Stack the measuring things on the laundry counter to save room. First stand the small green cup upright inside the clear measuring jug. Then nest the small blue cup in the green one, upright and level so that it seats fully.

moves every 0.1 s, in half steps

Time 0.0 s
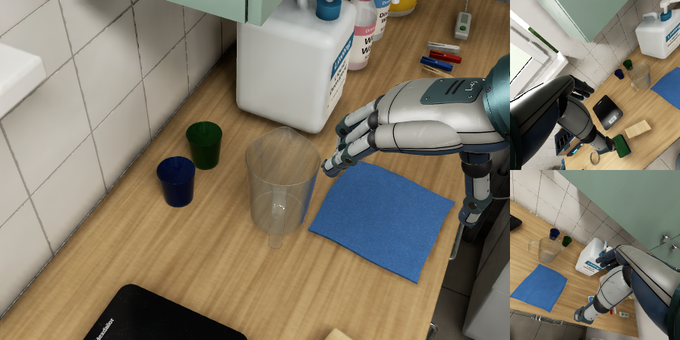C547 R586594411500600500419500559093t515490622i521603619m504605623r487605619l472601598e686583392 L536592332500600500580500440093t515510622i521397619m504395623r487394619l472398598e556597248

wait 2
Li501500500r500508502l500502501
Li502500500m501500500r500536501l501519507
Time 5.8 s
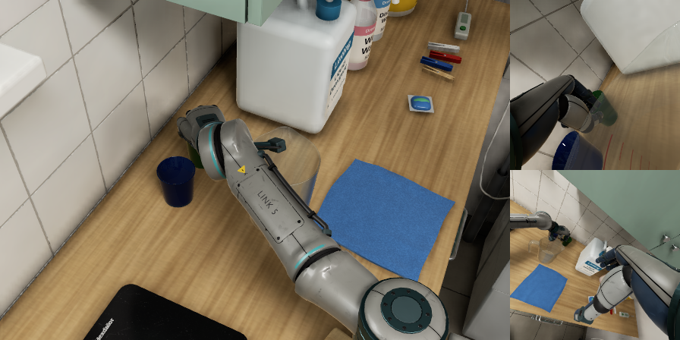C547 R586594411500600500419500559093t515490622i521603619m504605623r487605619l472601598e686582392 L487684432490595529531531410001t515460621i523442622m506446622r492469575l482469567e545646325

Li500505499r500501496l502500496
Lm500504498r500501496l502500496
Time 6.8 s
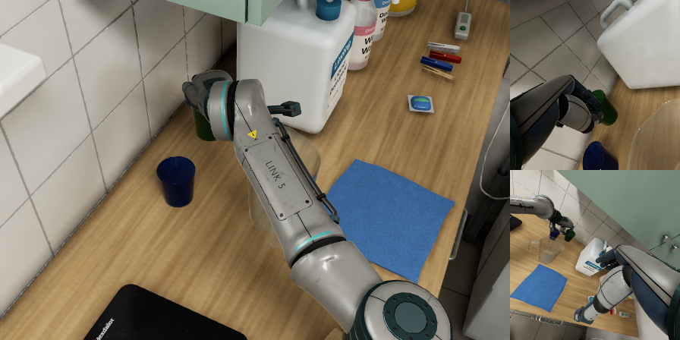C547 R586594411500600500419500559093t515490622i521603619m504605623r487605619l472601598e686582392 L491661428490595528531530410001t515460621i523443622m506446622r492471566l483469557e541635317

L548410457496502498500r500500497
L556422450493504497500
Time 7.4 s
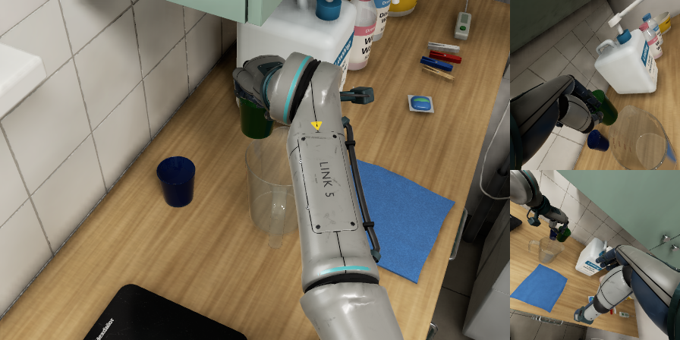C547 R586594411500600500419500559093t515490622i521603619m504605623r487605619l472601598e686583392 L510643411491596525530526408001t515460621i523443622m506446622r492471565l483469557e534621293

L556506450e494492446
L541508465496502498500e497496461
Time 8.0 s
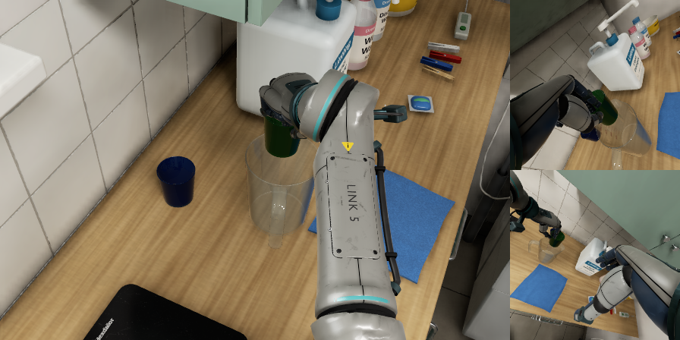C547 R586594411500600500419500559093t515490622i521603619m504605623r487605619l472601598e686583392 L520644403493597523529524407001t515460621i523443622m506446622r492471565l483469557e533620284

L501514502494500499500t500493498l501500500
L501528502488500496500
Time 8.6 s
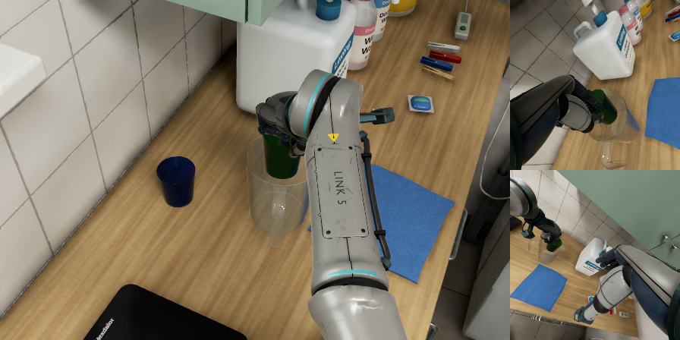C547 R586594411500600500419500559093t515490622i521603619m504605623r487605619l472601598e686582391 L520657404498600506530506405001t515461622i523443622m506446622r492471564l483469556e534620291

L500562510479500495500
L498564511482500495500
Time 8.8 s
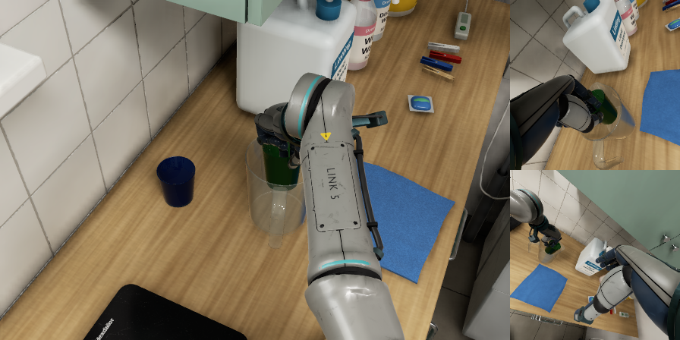C547 R586594411500600500419500559093t515490622i521603619m504605623r487605619l472601598e686582391 L520662404500600500530500405001t515461622i523443622m506446622r492471564l483469556e534623295

L498560508488500496500
L498556504493500497500
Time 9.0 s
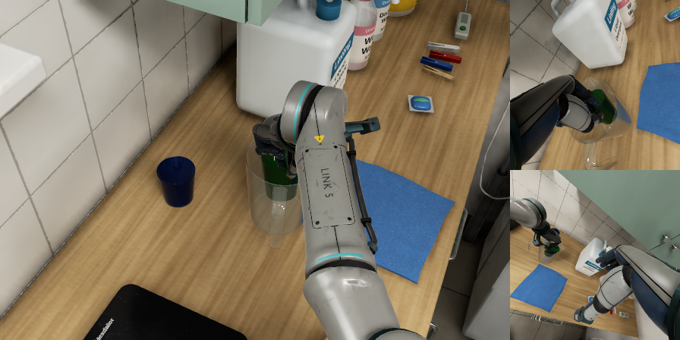C547 R586594412500600500419500559093t515490622i521603619m504605623r487605619l472601598e686582391 L520670405502600494530493405001t515461622i523443622m506446622r492471564l483469556e535624298

L498548501
L500542500
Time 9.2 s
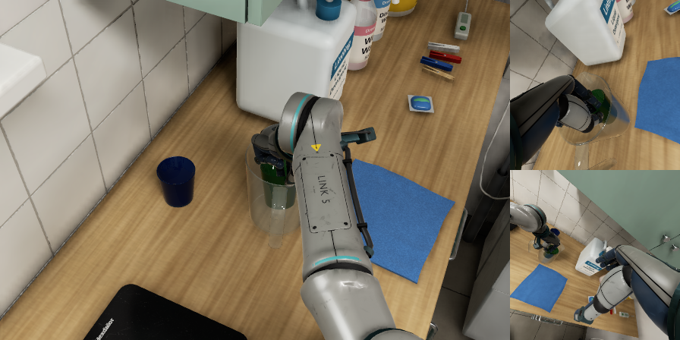C547 R586594411500600500419500559093t515490622i521603619m504605623r487605619l472601598e686582391 L520676405502600493530493405001t515461622i523443622m506446622r492471564l483469556e534626299

L500532500e496516501
L500524500e496516501
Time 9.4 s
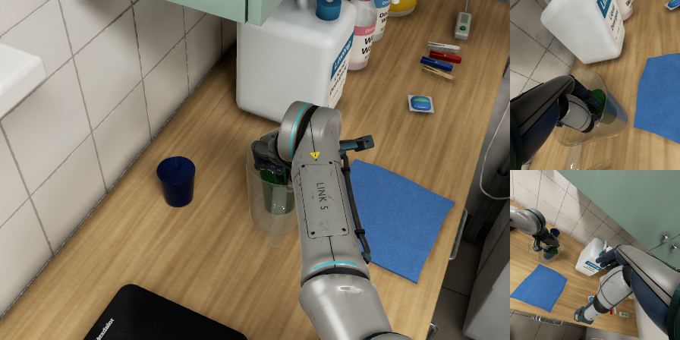C547 R586594411500600500419500559093t515490622i521603619m504605623r487605619l472601598e686583391 L520678405502600493530493405001t515461622i523443622m506446622r492471564l483469556e534627299

L501516497496500498500
L502508496492500498500
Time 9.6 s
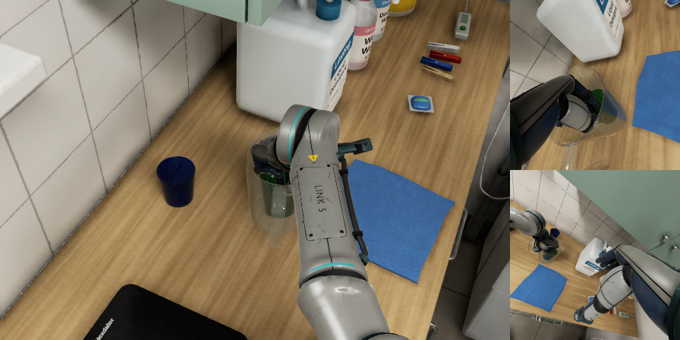C547 R586594411500600500419500559093t515490622i521603619m504605623r487605619l472601598e686582392 L520680405503600491530491405001t515461622i523443622m506446622r492471564l483469556e534628299

L502506496489500498500t500492497m500503499
L502506496491500497500
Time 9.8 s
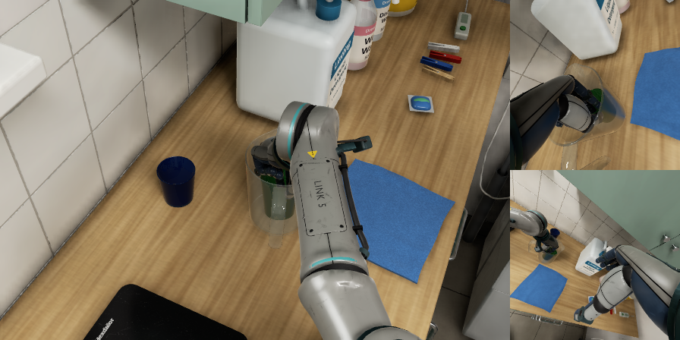C547 R586594411500600500419500559093t515490622i521603619m504605623r487605619l472601598e686582392 L520681405503599488530488405001t515461622i523444622m507446622r492471564l483469556e534628301

L501508497
L499508498
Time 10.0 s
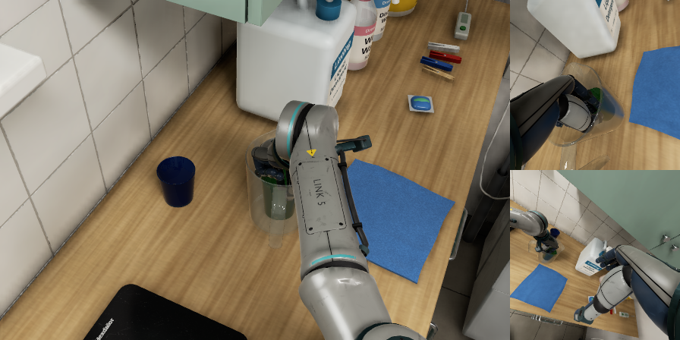C547 R586594411500600500419500559093t515490622i521603619m504605623r487605619l472601598e686582392 L520682404504599486529485406001t515461622i523444622m507446623r492471564l483469556e535628302

L499508498
L500508500
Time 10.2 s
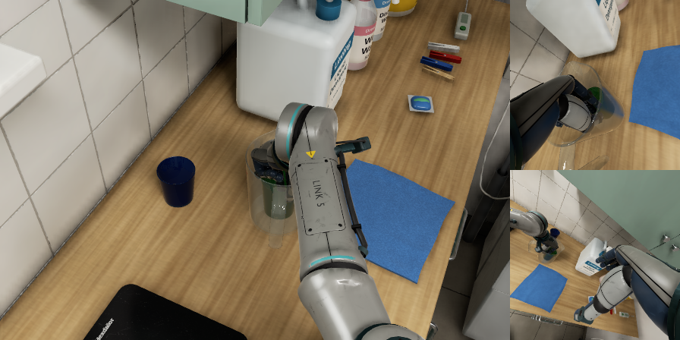C547 R586594411500600500419500559093t515490622i521603619m504605623r487605619l472601598e686582392 L520682404504599486529485406001t515461622i523444621m507446623r492471564l483469556e535628302

L500508500
L500508500
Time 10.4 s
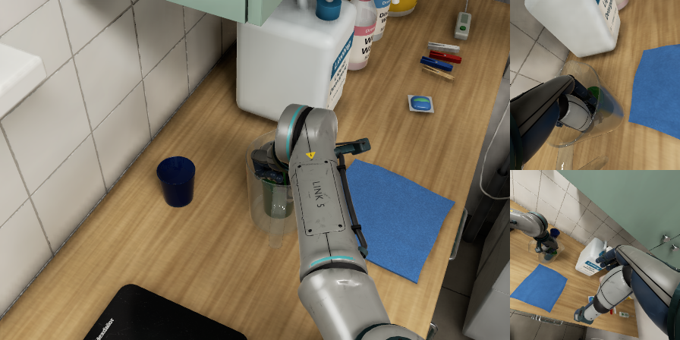C547 R586594411500600500419500559093t515490622i521603619m504605623r487605619l472601598e686582392 L520683404504599486530485406001t515461622i523444621m507446623r492471564l483469556e535629302

hold
hold
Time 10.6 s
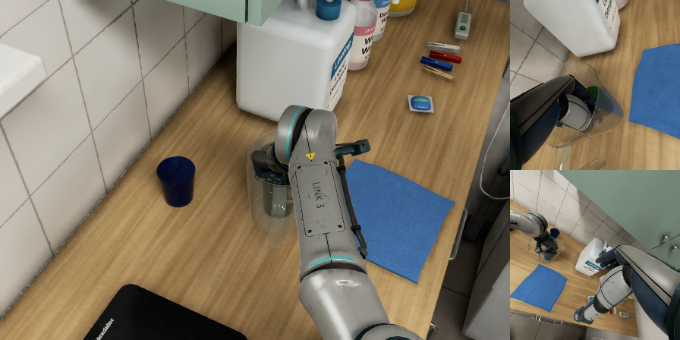C547 R586594411500600500419500559093t515490622i521603619m504605623r487605619l472601598e686583392 L520683404504599486530485406001t514461622i523444621m507446623r492471564l483469556e535629302

hold
L500502500t501496499i500501500m500502500r500500499
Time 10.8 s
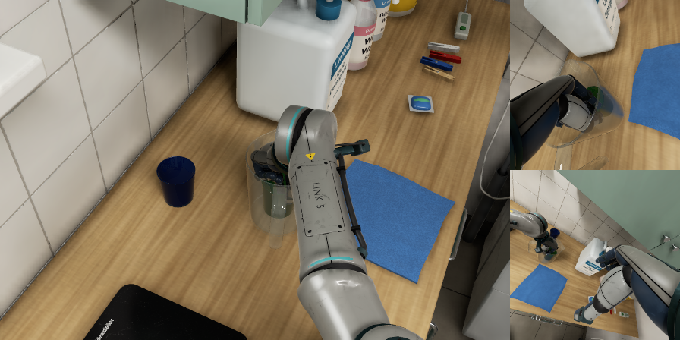C547 R586594411500600500419500559093t515490622i521603619m504605623r487605619l472601598e686583392 L520683404504599486530485406001t514461622i523444621m507446623r492471564l483469556e535629302

Lt500499500i500499500m499500500r500500501
Lt500502500i500498501m500498500r499500500
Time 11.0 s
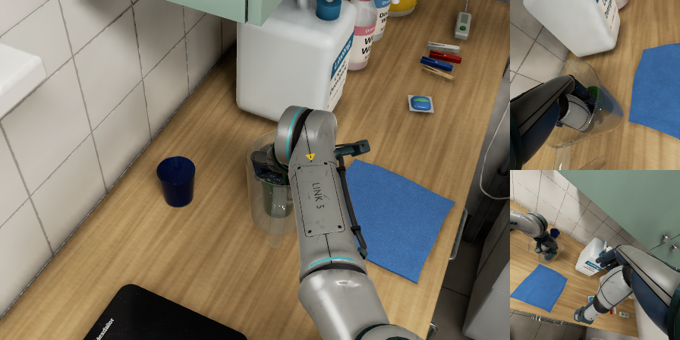C547 R586594411500600500419500559093t515490622i521603619m504605623r487605619l472601598e686583392 L520684404504599486530485406003t515462623i523444622m506445623r492472565l483469556e535629302

Lt500504500i500496501m500495500r500500499
Lt500504499i500495501m501495500r500500499
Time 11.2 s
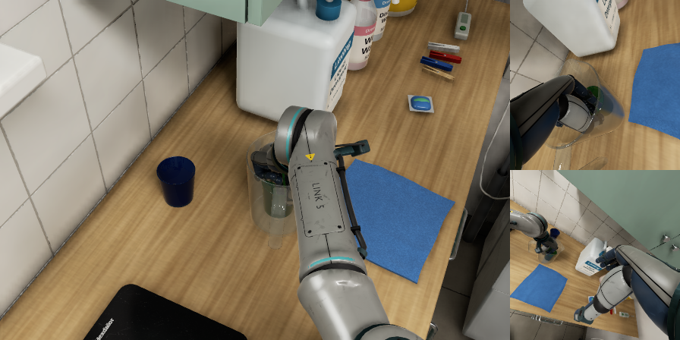C547 R586594411500600500419500559093t515490622i521603619m504605623r487605619l472601598e686583392 L520684404504599486530485406007t514464622i523441622m507442623r492472565l483469556e534629302

Li500497501
Lt500502500
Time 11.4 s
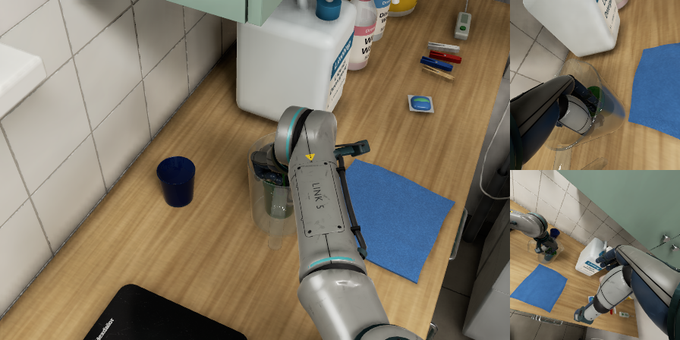C547 R586594411500600500419500559093t515490622i521603619m504605623r487605619l472601598e686583392 L520684404504599486530485406012t514467622i523439623m507440623r492472565l483469556e534629302

Lt500502500
hold
L499492503
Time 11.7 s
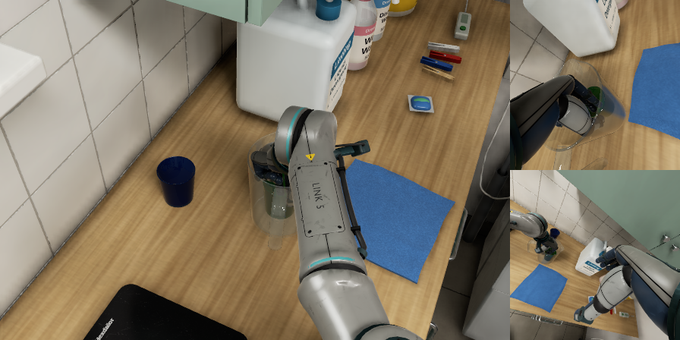C547 R586594411500600500419500559093t515490622i521603619m504605623r487605619l472601598e686582392 L520684404504599486530485406013t514467622i523439623m507440623r492472565l483469556e534629302

L499466503
L499436503t500499500m499499500r500500503l500501503
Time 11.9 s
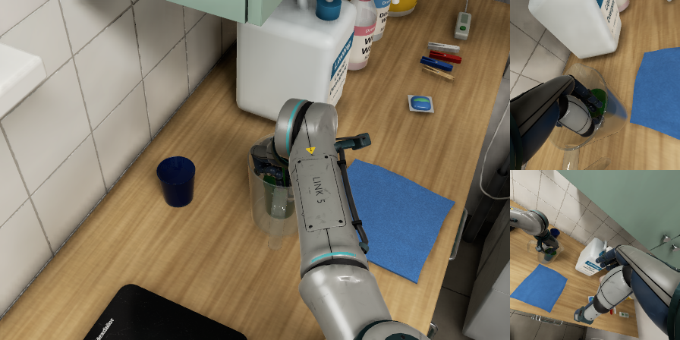C547 R586594411500600500419500559093t515490622i521603619m504605623r487605619l472601598e686583392 L520679405504599486530485406013t514468622i523439623m507440623r492472565l483469557e535628302

L499412503504500502500l499500505e507472500
L498402501509500503500t501502500i500496500m499495500r499498509l499499510e504474492
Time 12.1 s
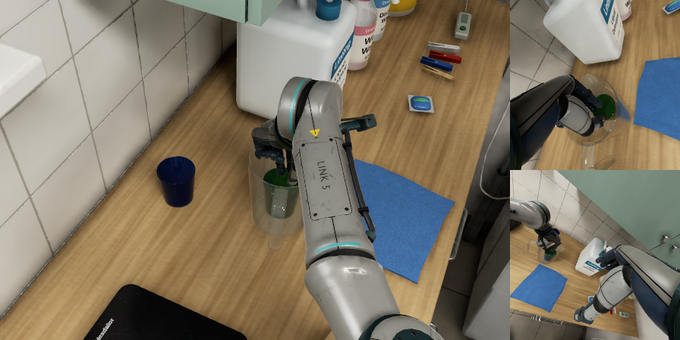C547 R586594411500600500419500559093t515490622i521603619m504605623r487605619l472601598e686583391 L520671405504599487530487405013t514467622i523439623m507439623r492472567l483470559e536624302

L489400498519498506500l499499507e500474471
L473416496526496509500r499499505l500499504
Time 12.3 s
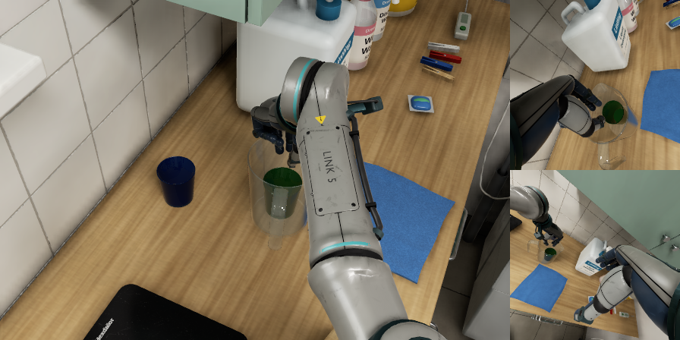C547 R586594411500600500419500559093t515490622i521603619m504605623r487605619l472601598e686583391 L518658405500600497531497405018t515469622i523436623m506435623r492470574l482469565e536621299

L440452500522490507500r500499503l500499502
L411484508512484504500t500501500r500499503l500499502
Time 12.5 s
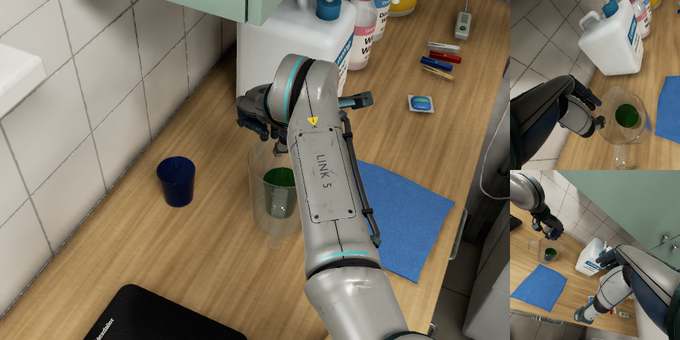C547 R587594411500600500419500559093t515490622i521603619m504605623r487605619l472601598e686582392 L510654405498600504535504407019t515469622i523435623m506435623r492470575l482468566e535620297

L400514513507482503500r500499503l500499505
L400532513504484502500e501532533
